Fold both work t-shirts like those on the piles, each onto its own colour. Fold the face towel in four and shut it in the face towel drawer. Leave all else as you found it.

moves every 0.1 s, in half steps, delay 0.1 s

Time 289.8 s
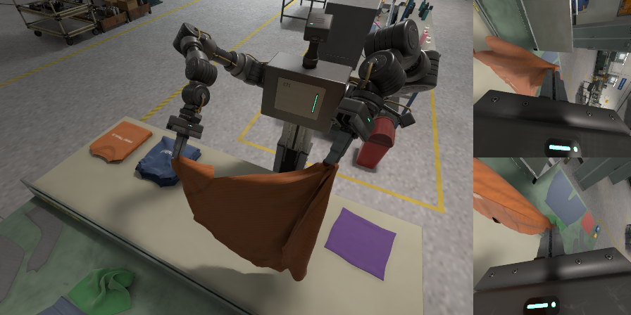C546 R454646394469569434431436465003e460592498 L555597339453565441439427469002e630580414

R491430492504492513500 L516500484506488511500
R491430490504494513500 L516500484505488509500
R493428490504494513500 L515500482505488509500
R494428487504494513500 L514498485507488508500
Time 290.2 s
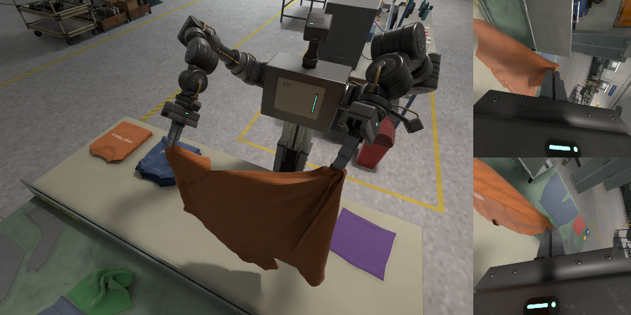C546 R452631392466568435439432460003e466586498 L558597336453565439447425461002e631582413

R494430489504494513500 L514498485505488509500
R493428490502494512500 L512498486505490509500
R493430490502494512500 L512500486504490507500
R494428489502492514500 L512500486504490507500
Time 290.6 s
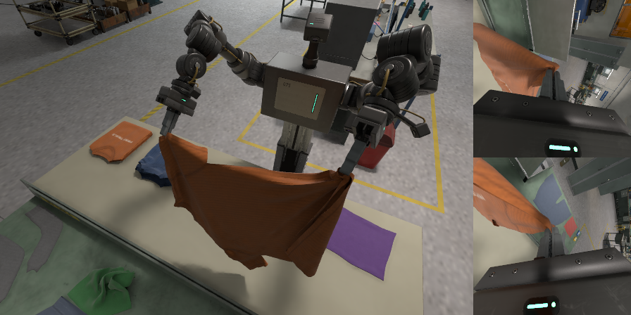C546 R450617390464567435447428456003e473581495 L561597333454564439454424454002e631582412

R494428489502492514500 L512500486504490507500
R493430490502494512500 L514498485505490509500
R494430489502494512500 L513498487503490510500
R495440491501496510500 L510500491502492506500
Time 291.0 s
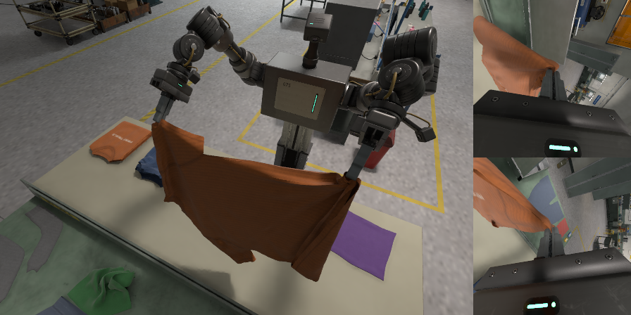C546 R449603387461565434455425452003e482577492 L563597330455564437462423449002e631583412

R496456495501496508500 L506500494501494504500
R497476497 L501498497
R496492501
hold
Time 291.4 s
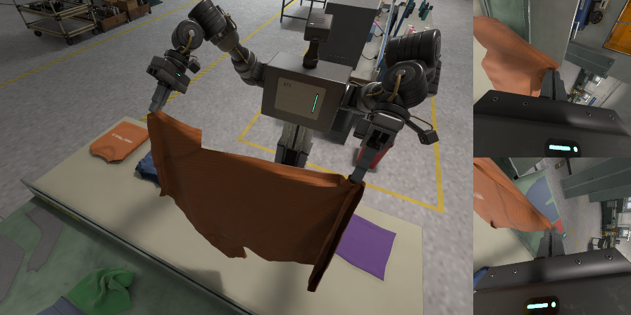C546 R449597386460564434459423450003e486576489 L564597329455563437464423448002e631584411

hold
hold
hold
R502498499 L504500499
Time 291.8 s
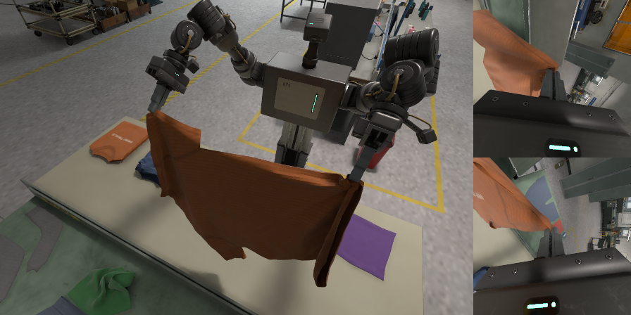C546 R448598387460564434459423451003e486576489 L564597329455563437464423448002e631584411

R502496499 L504500499
hold
hold
L501498502
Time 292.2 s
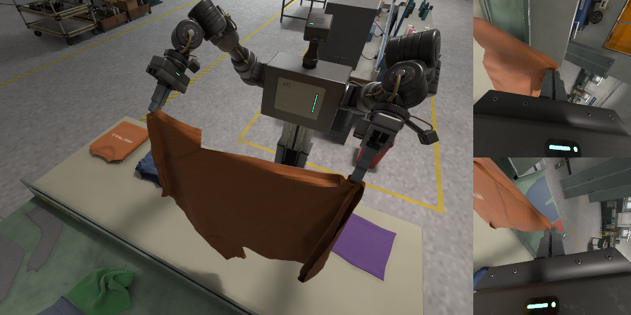C546 R449597386460564434459423451003e487576489 L564597328455563437464422448002e631584411

hold
L503498501
hold
hold
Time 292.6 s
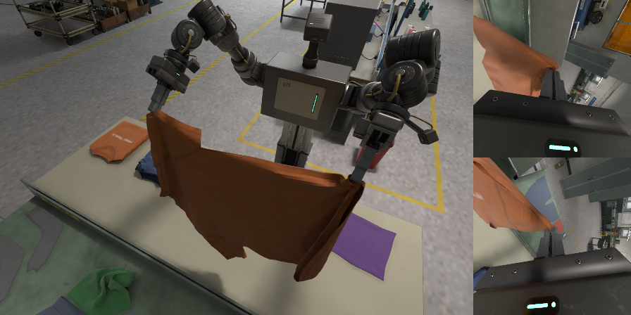C546 R448597386460564434459423451003e487576489 L564597329455563437464423448002e631584411

hold
hold
hold
hold
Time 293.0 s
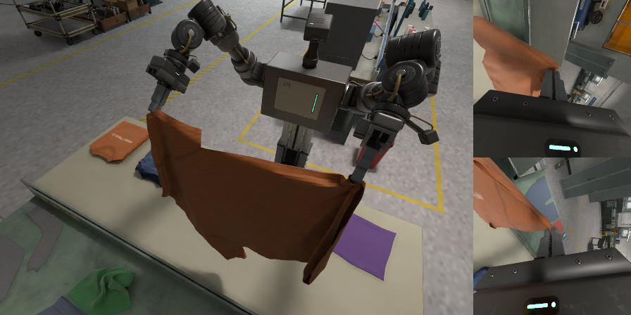C546 R448597386460564434459423451003e487576489 L564597328455563437464423448002e631584411

hold
hold
hold
hold
hold
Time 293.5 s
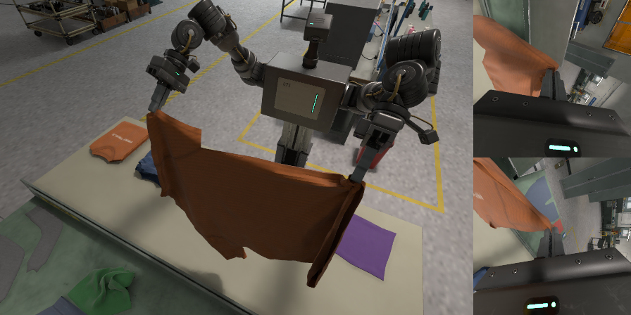C546 R449597386460564434459423451003e487576489 L564597328455563437464422448002e631584411

hold
hold
hold
hold
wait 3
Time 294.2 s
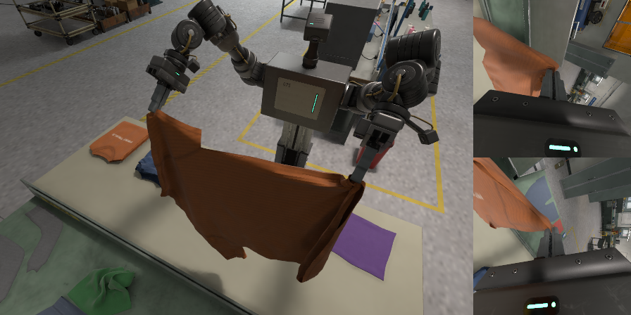C546 R448597386460564434459423451003e487576489 L564597328455563437464422448002e631584411

hold
hold
hold
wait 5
B502500496
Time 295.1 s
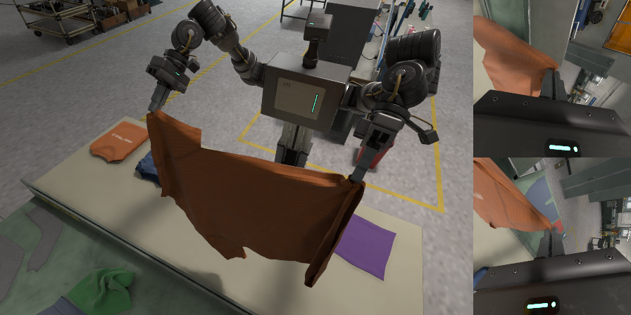C546 R448597386460564434459423451003e487576489 L564597328455563437464423448002e631584411

B507500483
R498500501502500499500 B514500465
R489504499 L489502498 B520499449
R482508498 L480504497 B524499442
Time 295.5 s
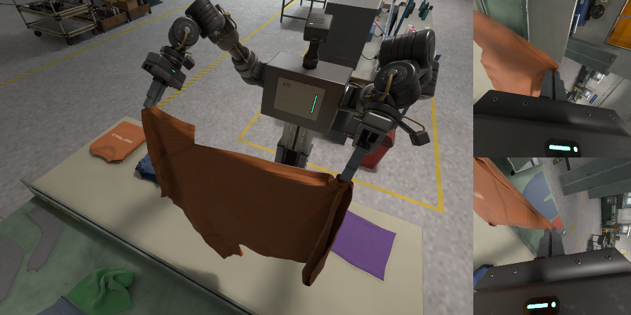C546 R439596394456564437456423453003e482576494 L551596328451563440461422451002e618584403

R481508502 B524499442
L492500502500500500500 B522499448
B516499462
R516490504 L517492506 B507500482
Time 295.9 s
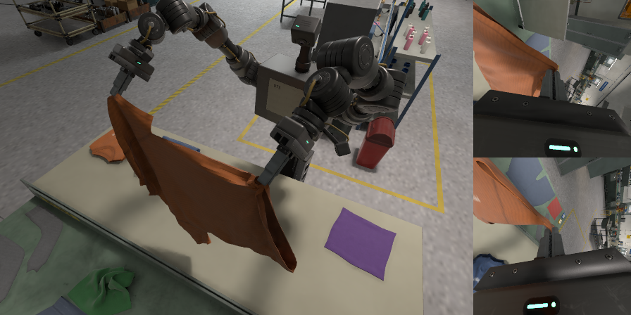C546 R410598412447565446448424461003e473576503 L509598328442564449453423457002e594584393

R522488501 L524492504
R522490498 L526492500
hold
hold
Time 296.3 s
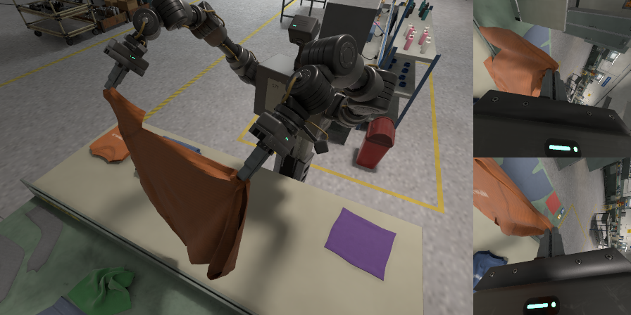C546 R412596414445564446448424462003e473577503 L510596329440563450453422458002e594584393

hold
R488504503
hold
hold
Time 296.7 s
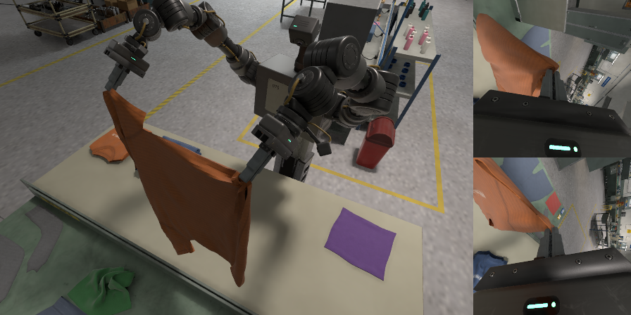C546 R409598414446565446447424462003e473577503 L507597329441563450452423458002e593584393

hold
hold
hold
hold
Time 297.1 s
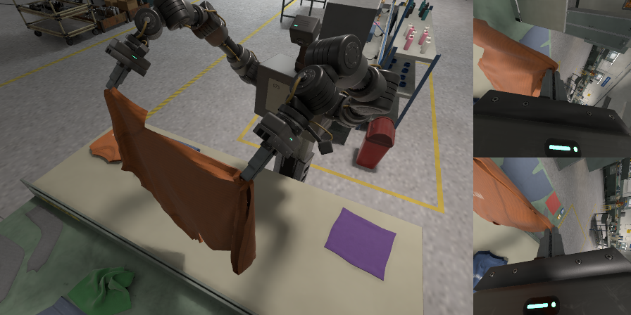C546 R411597414445564446448424462003e473577503 L509597329441563450453422458002e594584393

hold
hold
hold
hold
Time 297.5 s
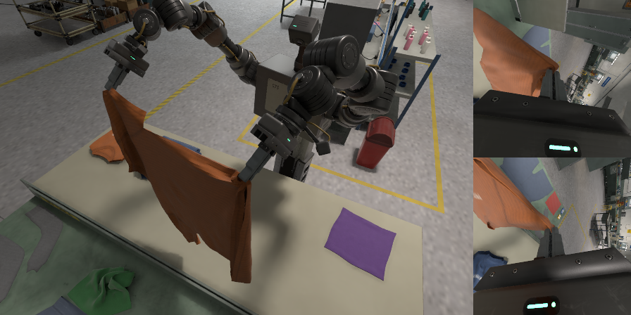C546 R410597414446564446448424462003e473577503 L508597329441563450453423458002e593584393

hold
hold
hold
hold
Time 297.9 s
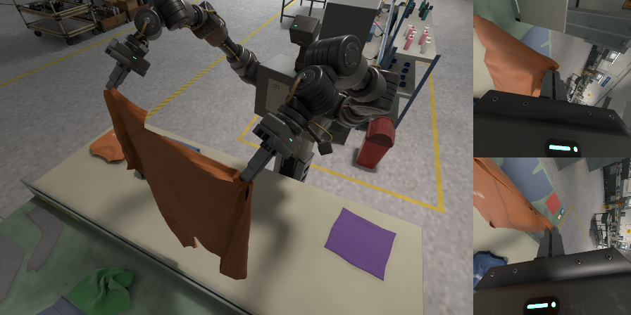C546 R410597414446564446448424462003e473577503 L508597329441563450453423458002e593584393

hold
hold
hold
hold
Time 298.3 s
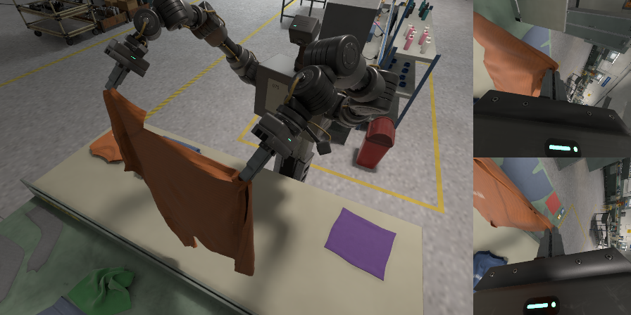C546 R410597414446564446448424462003e473577503 L508597329441563450453422458002e593584393

hold
hold
hold
hold
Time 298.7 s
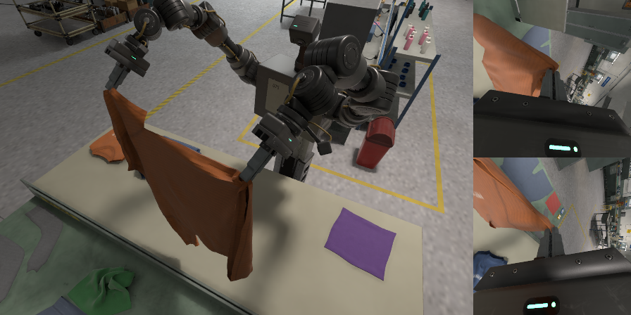C546 R410597414446564446448424462003e473577503 L508597329441563450453423458002e593584393

hold
hold
hold
hold
